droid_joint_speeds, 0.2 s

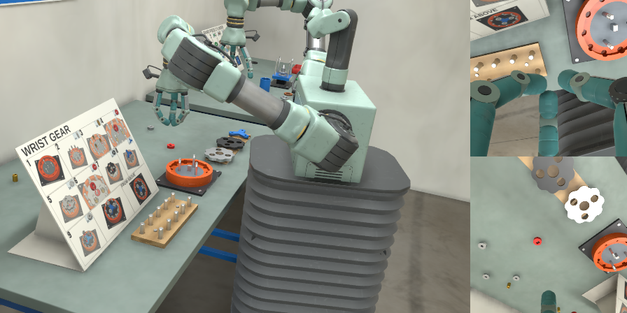R joints 8 133 2 113 -78 101 77, 311 -419 295, 0 0 -100, 0 100 0, 142, tips 0 -82 147, 71 41 147, -71 41 147. L joints 118 14 -96 94 -98 109 -45, 447 9 231, 0 0 -100, 3 -100 0, 10, tips 0 18 144, 9 -5 143, -9 -5 143. Torso joints 316. Base. Camera 262 1250 676, 0 -92 -39, -99 -4 11

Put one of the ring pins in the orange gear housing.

[0.00, 0.00, 0.00, 0.00, 0.00, 0.00, 0.00, 0.00, 0.000, 0.000, 0.000, 0.000, 0.000, 0.000, 0.000, 0.000, 0.000, -0.09, 0.15, 0.00, 0.28, -0.06, -0.10, 0.21, 0.90, 0.000, 0.005, 0.003, 0.008, -0.003, 0.009, -0.008, -0.003, 0.009, 0.000, 0.000, 0.000, 0.00]
